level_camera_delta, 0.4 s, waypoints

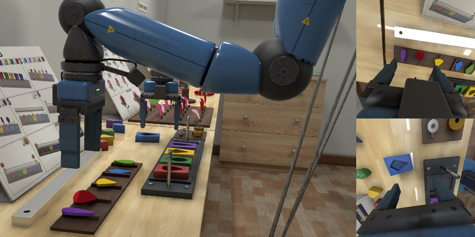R -40 232 1109, 0 100 -1, 100 0 -4, 84. L -153 191 654, 0 100 0, 12 0 99, 94. Camera 1016, 1 19 98, 100 -5 0

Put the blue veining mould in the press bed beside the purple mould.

R468515551500500500500 L500500500
